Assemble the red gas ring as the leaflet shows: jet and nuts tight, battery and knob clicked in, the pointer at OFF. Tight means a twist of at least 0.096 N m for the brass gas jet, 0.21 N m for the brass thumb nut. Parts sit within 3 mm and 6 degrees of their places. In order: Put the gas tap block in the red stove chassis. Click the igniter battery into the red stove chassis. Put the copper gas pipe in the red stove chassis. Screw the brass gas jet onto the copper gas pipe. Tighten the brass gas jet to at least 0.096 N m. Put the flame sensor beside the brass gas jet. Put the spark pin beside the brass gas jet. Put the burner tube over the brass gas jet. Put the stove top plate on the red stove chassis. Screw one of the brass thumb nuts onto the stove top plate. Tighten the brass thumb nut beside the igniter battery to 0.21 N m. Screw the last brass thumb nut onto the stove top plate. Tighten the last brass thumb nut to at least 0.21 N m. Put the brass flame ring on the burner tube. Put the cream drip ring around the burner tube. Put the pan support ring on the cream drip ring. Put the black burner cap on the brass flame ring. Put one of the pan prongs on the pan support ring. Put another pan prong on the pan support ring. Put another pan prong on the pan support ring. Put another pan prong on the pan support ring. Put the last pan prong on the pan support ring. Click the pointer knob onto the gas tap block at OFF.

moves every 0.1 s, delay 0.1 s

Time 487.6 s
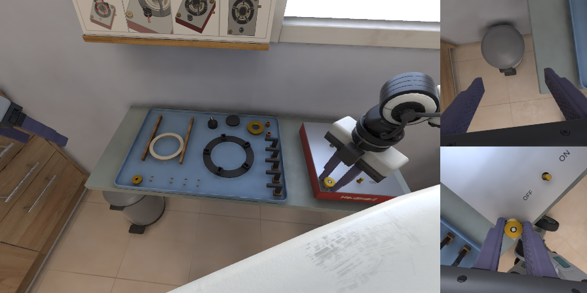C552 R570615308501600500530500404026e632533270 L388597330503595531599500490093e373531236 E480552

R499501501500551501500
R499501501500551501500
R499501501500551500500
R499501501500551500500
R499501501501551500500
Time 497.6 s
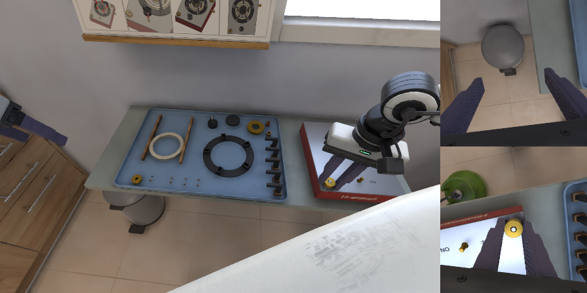C552 R570615308500600500421500561026e632532270 L388597330503595531599500490093e373531236 E480552

R500500502500551500500
R500500502500551500500
R500500501500550500500
R500500501500543500500
R500500501500533500500
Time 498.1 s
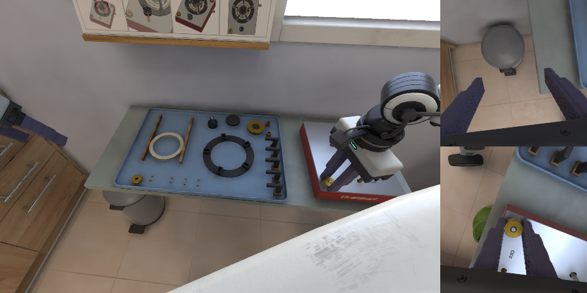C552 R570615308499600500493500600026e632532270 L388597330503595531599500490093e373531236 E480552

R500500501500518500500
R500500501500506500500
hold
hold
R500500501500499500514
R500500501500499500510
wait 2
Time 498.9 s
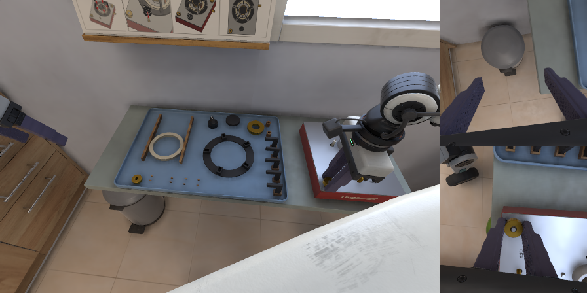C552 R570615308500600500516500599026e632531270 L388597330503595531599500490093e373531236 E480552

hold
hold
hold
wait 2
R500500500500487500500
R500500500500473500500
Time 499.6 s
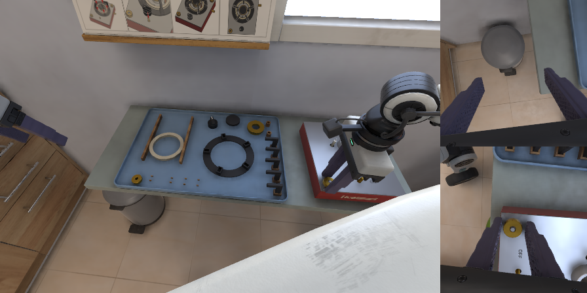C552 R570615309499600500513500599036e632532270 L388597330503595531599500490093e373531236 E480552

R500500500500461500500
R500500500500453500500
R500500500500450500500
R500500500501449500500
R500500500501449500500
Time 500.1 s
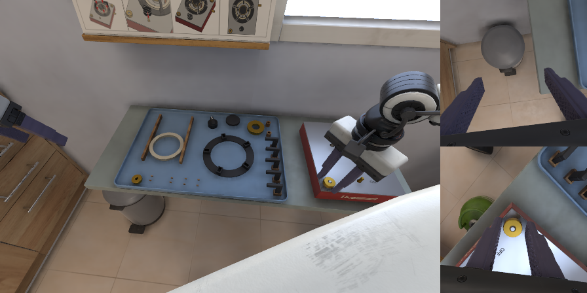C552 R570615309500600500437500578036e632531270 L388597330503595531599500490093e373531236 E480552

R500500500500449500500
R500500500500449500500
R500500500500449500500
R501500500500449500500
R501500500500449500500
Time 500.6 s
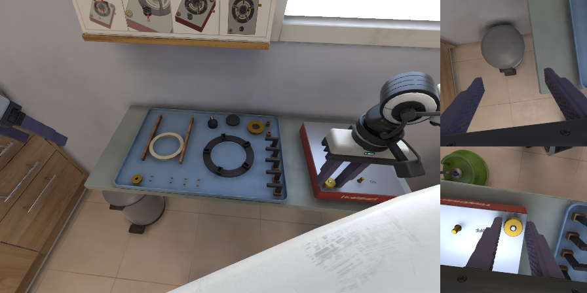C552 R570615309500600500400500502036e632531270 L388597330503595531599500490093e373531236 E480552

R500500500500449500500
R500500500500449500500
R500500500500449500500e500503500
R500500500500449500500
R500500500500449500500
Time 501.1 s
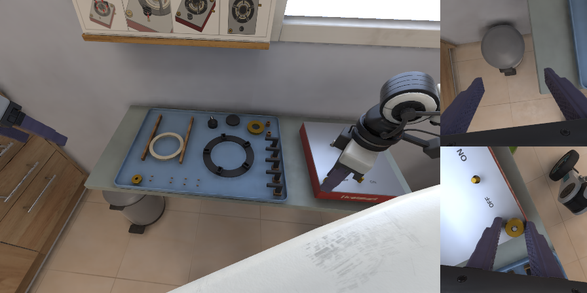C552 R570615309500600500442500419036e632531270 L388597330503595531599500490093e373531236 E480552

R500500500500449500500
R500500500500449500500
R500500500500449500500
R500500500500449500500
R500500500500449500500
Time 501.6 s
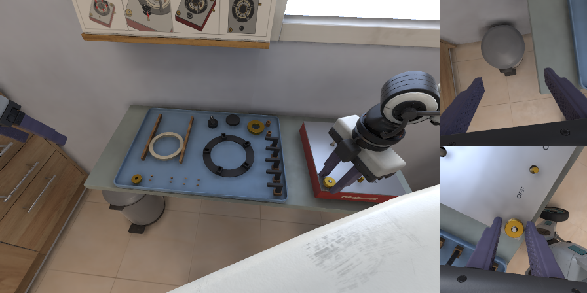C552 R570615309500600500534500406036e632530270 L388596330503595531599500490093e373531236 E480552

R500500500500449500500
R500500500500449500500
R500500500500449500500
R500500500500449499500
R500500500500449499500e500504501
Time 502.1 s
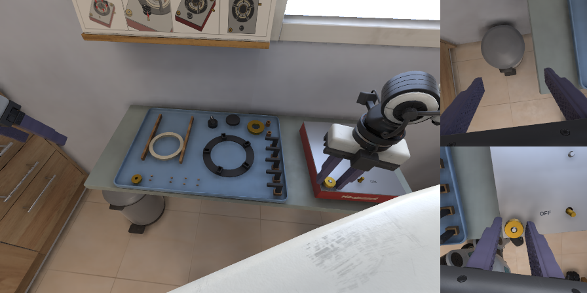C552 R570615309500600500597500475036e632530270 L388596330503595531599500490093e373531236 E480552

R500500500500450500500
R500500500500457500500
R500500500500467500500
R500500500500482500500
R501500500
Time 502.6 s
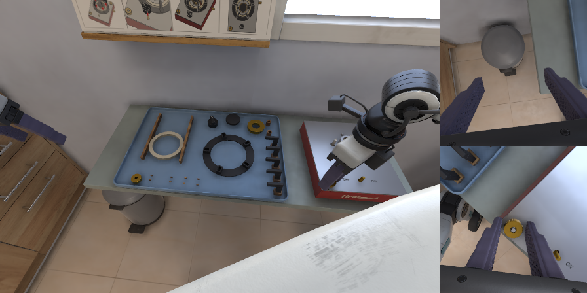C552 R570614309500600500581500558036e632530270 L388596330503595531599500490093e373530236 E480552

hold
R500500499500500500500
R500500500500500500464
hold
hold
hold
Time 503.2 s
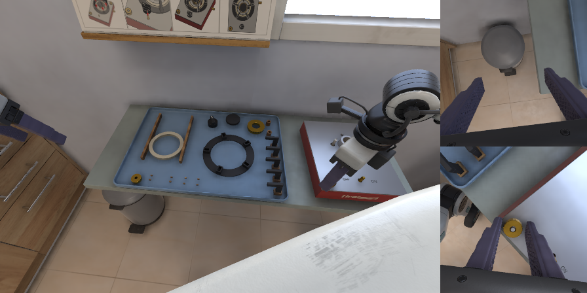C552 R570614309500600501580500560036e632529269 L388596330503595531599500490093e373530236 E480552

hold
hold
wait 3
R500500500500502500500
R500500500500513500500
R500500500500526500500
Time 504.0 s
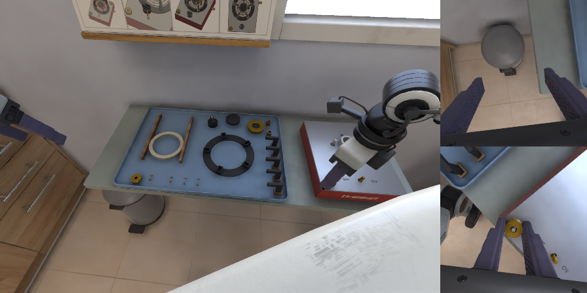C552 R570614308500600500583500557026e632529269 L388596330503595531599500490093e373530236 E480552

R500500500500538500500
R500500500500547500500
R500500500500550500500
R500500500500551500500
R500500500500551500500
